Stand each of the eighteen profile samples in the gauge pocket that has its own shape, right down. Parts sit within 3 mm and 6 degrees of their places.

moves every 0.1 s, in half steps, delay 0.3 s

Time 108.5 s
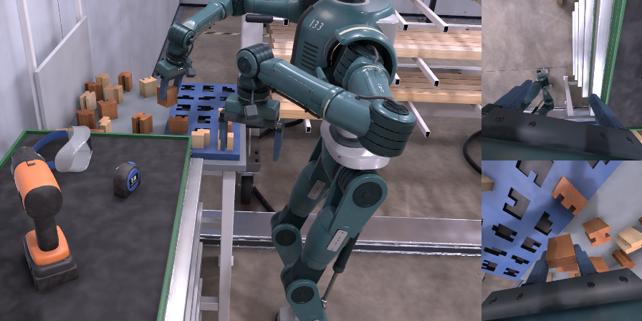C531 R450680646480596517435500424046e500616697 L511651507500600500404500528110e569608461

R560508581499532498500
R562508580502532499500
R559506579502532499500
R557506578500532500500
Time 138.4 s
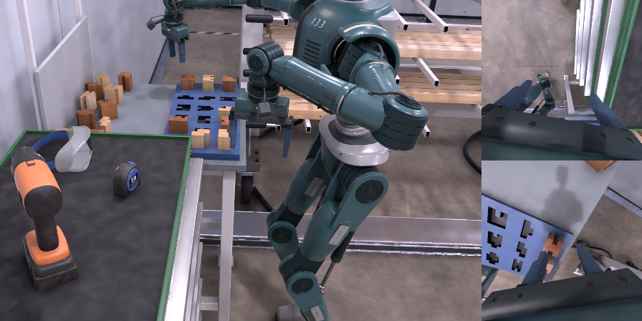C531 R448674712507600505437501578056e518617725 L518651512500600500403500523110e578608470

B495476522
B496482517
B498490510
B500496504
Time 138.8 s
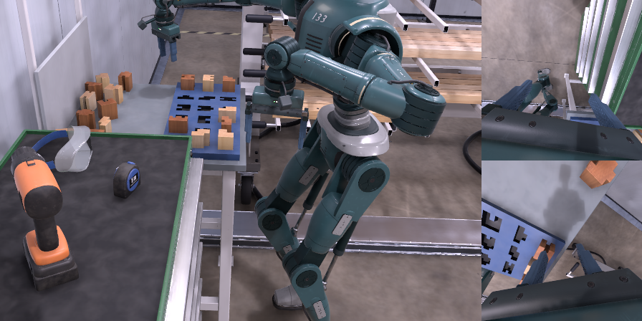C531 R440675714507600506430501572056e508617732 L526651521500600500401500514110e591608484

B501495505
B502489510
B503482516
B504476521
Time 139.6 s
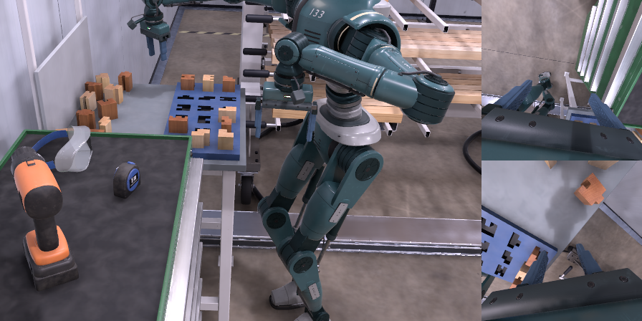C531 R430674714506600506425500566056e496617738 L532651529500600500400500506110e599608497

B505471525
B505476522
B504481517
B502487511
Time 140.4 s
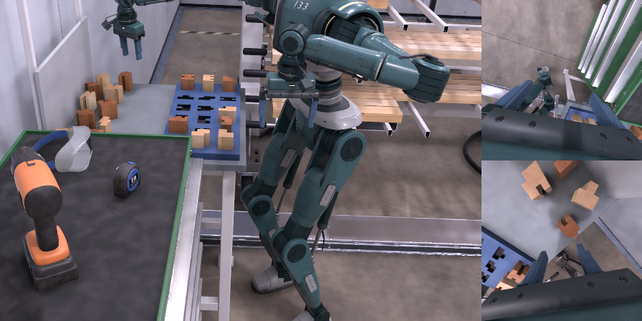C531 R408675713506600507416501555056e470617746 L534651544500600500400500492110e605608522

hold
R496494502502494499500
R494490500502486499500
R491498499502480499500
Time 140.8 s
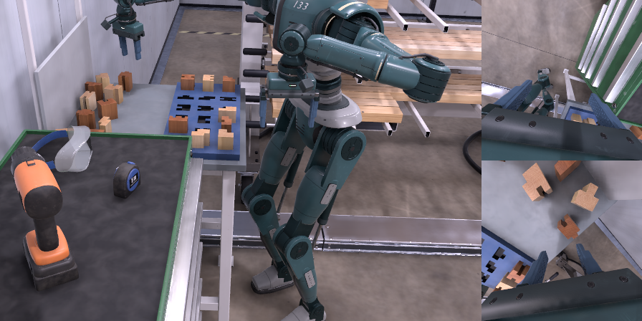C531 R408674712505600507416501555056e470617746 L534651544500600500400500492110e605608522

R487508501504476498500
R486516502506472498500
R485522500506470498500
R485524500506470498500
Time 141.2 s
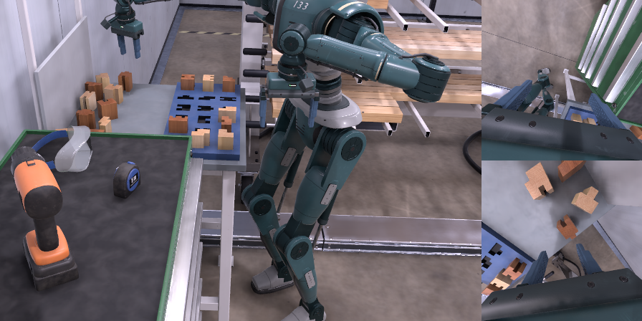C531 R406673713505599509412500547056e469616745 L534651544500600500400500492110e605608522

R486524502504474498500
R487526501504478498500
R490526502504482500500
R492526501503484501500
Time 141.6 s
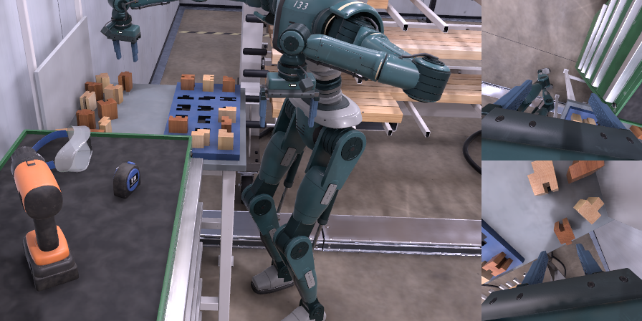C531 R403678713504599514403501526056e466618741 L534651544500600500400500492110e605608522

R494528502502488499500
R496526502
R500518500
R500510500
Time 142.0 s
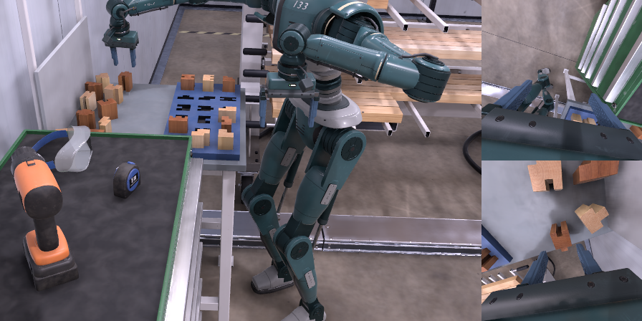C531 R401684713503599517401501511056e465620739 L534651544500600500400500492110e605608522

hold
hold
hold
R502508499501498502500
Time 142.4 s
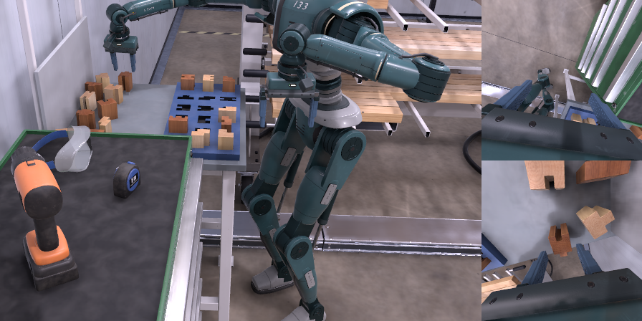C531 R400688713503598518400501509056e465621738 L534651544500600500400500492110e605608522

R502518499
R502528499
R500532500498500501500
R500532500
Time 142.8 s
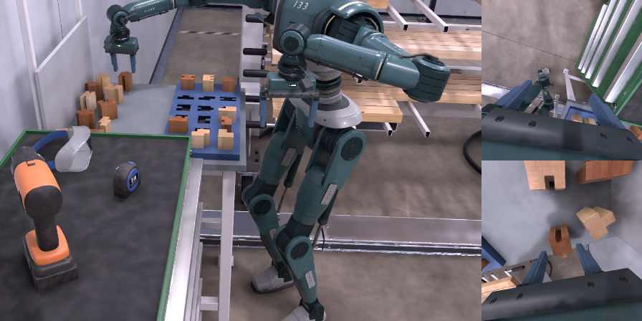C531 R400689713502598518400500508056e465621738 L534651544500600500400500492110e605608522

R500526500
R500522500
R498516501
R498508501
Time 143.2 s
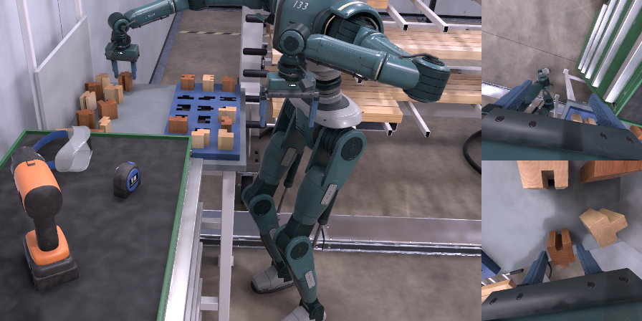C531 R400696713501599517400500508056e465624737 L534651544500600500400500492110e605608522

R500502500
hold
R500500500500500500495
hold
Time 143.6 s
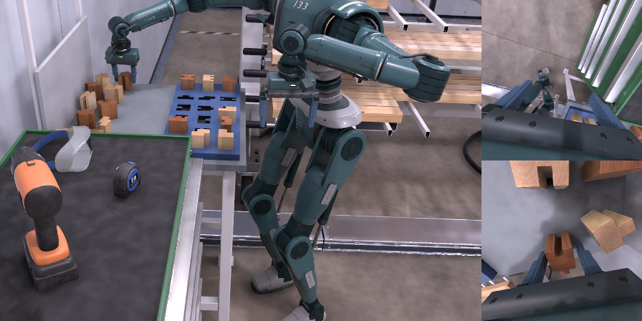C531 R400699713501599517400500508056e465625736 L534651544500600500400500492110e605608522

R500500500500500500495
hold
R500500500500500500495
hold
R500500500500500500495
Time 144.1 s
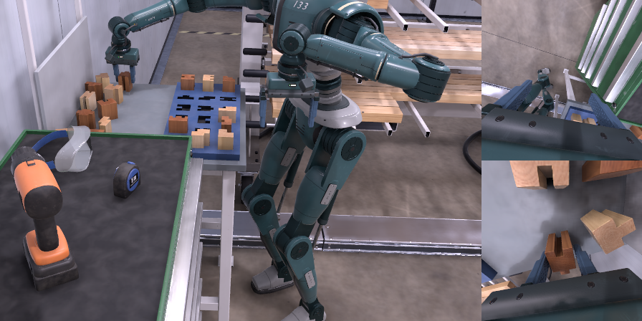C531 R400699713501599517400500508046e465625736 L534651544500600500400500492110e605608522

hold
hold
hold
R500480500500500500495
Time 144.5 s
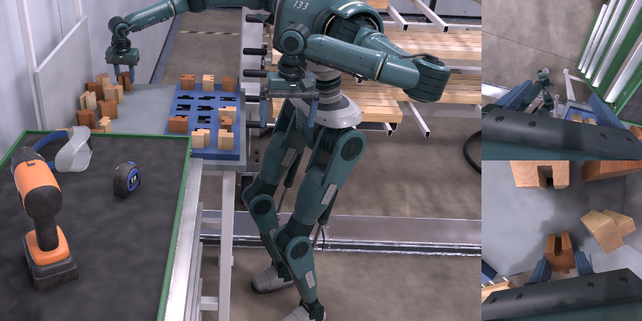C531 R400699713501598517400500508040e465625736 L534651544500600500400500492110e605608522

R502460499500502500500
R514454492500508500500
R530460483500516500500
R547472472500524500500
R561486465499532498500
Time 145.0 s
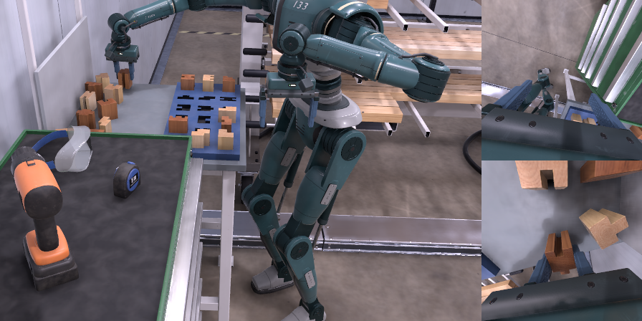C531 R400695713501599517400500508040e465624737 L534651544500600500400500492110e605608522

R566494461499536498500
R565496459499536498500
R566496461499536498500
R566496461499536498500
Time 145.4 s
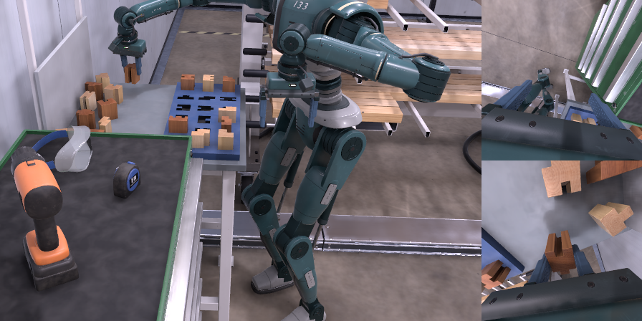C531 R410688708504599517403500526040e468621742 L534651544500600500400500492110e605608522

R564498462500536500500
R564498460500536500500
R566496461499536498500e502492504
R567496463499536498500e502492504
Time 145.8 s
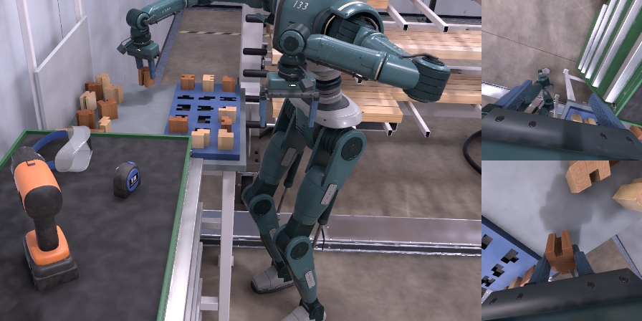C531 R425687699509599514414500551040e470621746 L534651544500600500400500492110e605608522

R564498462500538500500e503504503
R564500460500538500500e502510499
R565500459499536498500e498504496
R565500459499536498500e499506498
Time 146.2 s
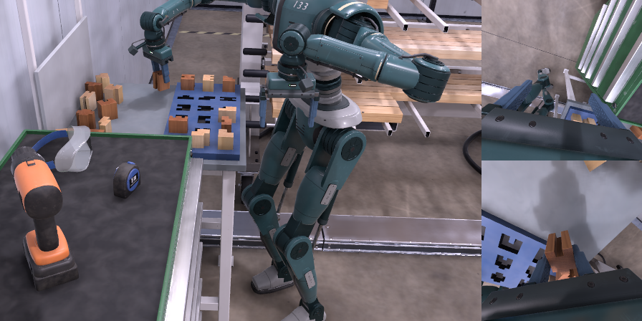C531 R440687690513599511431500573040e471621747 L534651544500600500400500492110e605609522

R566500461500536500500e498508494
R564500462500534500500
R559502464499532498500
R555504466499530498500
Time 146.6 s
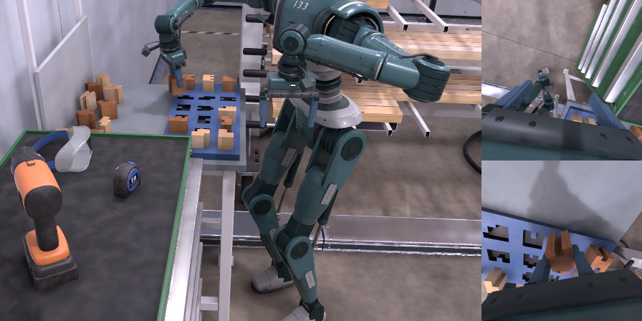C531 R454687681515599507455500589040e471622747 L534651544500600500400500492110e605608522

R550504470500528500500
R543504473500526500500
R537506476499522498500
R533508480499516498500
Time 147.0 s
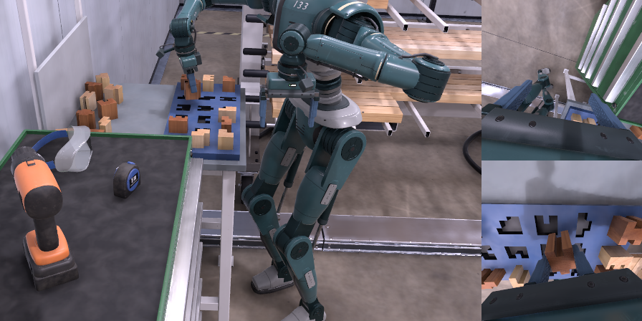C531 R467687674517599503478501598040e470624745 L534651544500600500400500492110e605608522

R522510486500512500500
R513514490500510500500
R507516495
R500514500
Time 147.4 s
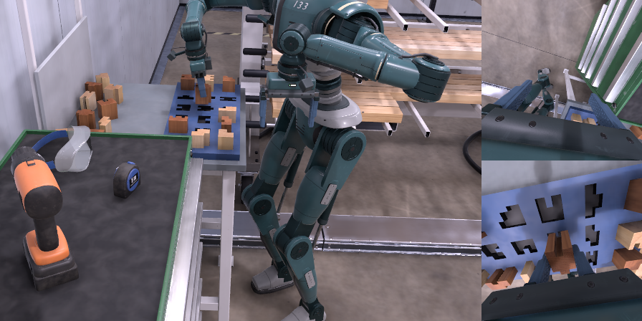C531 R476689668518598500495501600040e469627743 L534651544500600500400500492110e605608522

hold
R500502500
hold
hold
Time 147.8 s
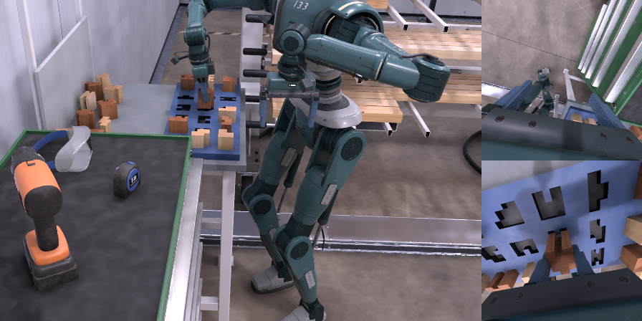C531 R478692667518598500499501600040e469629742 L534651544500600500400500492110e605608522

R499502498
R498506496
R498510496
R499510498
hold
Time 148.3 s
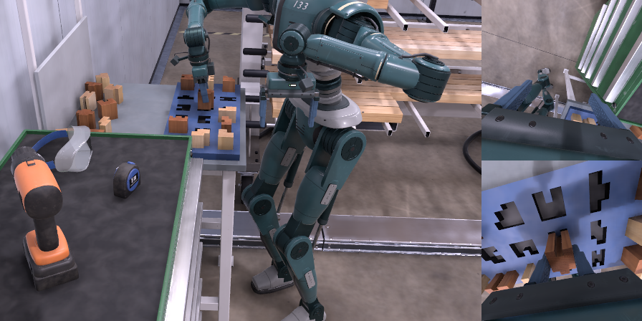C531 R478692667518598500499501600040e469629742 L534651544500600500400500492110e605608522

hold
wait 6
R498504501
R498508501
R500512500
